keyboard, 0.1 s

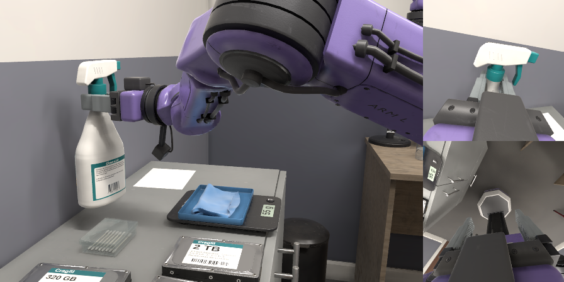R 403 80 751, 0 100 0, 85 0 53, 94. L -215 90 714, -90 0 44, 44 1 90, 32. Camera 337, 0 23 97, 100 0 0

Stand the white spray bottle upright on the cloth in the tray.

L> d19 w5 q1 x32
